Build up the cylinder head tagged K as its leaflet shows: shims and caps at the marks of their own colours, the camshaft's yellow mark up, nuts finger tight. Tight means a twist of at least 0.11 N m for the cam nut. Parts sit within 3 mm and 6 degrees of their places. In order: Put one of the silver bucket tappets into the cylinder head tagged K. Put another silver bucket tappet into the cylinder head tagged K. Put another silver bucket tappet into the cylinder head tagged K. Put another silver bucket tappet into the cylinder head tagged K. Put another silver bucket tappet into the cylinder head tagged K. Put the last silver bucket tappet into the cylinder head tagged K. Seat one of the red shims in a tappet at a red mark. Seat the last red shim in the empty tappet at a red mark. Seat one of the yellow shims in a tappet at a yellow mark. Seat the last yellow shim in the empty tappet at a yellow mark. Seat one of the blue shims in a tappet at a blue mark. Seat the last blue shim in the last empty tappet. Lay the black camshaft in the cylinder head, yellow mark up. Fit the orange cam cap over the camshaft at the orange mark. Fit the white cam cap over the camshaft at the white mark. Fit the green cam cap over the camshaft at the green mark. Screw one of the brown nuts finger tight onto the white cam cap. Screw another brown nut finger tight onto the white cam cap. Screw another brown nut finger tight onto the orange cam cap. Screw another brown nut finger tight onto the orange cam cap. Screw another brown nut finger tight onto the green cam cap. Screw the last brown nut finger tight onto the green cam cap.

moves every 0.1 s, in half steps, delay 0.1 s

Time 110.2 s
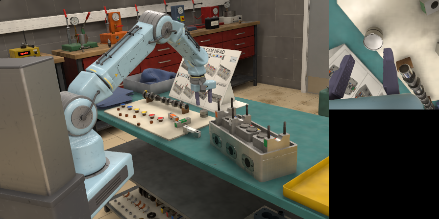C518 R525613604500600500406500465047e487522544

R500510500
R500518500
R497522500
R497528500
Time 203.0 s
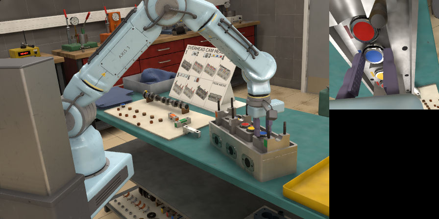C518 R559604488500600500406500466037e497501473

hold
hold
hold
R499494502
R499486502
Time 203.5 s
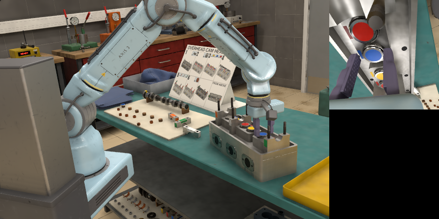C518 R559603488500600500406500466037e497501473

R500486500
hold
R500500500
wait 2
R500488500500500500503
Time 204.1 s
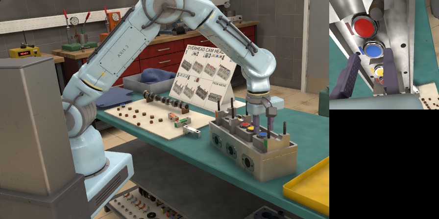C518 R559601488500600500406500466037e496500473

R500472500
R500454500
R499438502
R494422508
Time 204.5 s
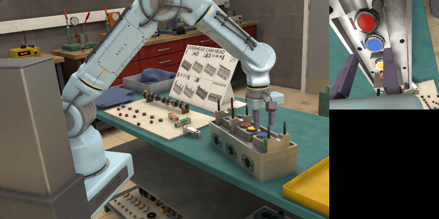C518 R559594488500600500406500466040e492496473

R486418520e461464504
R467442546500498500500
R451474569500496500500
R441490587500494500500
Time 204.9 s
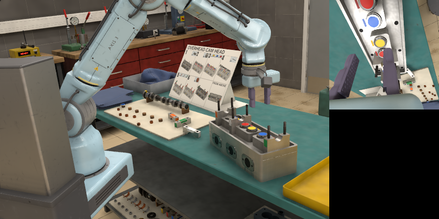C518 R553580495500600500406500465040e483489477

R440498588
R441502584500496500500
R439504587500494500500
R437502586
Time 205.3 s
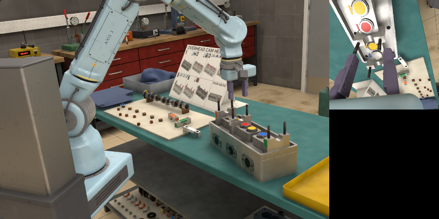C518 R540580514501600500408501461040e477485485

R438502584499496502500
R440502585500494500500
R440502585502494501500
R438502584502496501500
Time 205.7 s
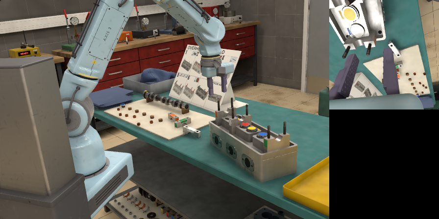C518 R527580533501600500409500458040e473483493

R440504585500496500500
R439506587500496500500
R438508584500496500500
R438508584500492500500
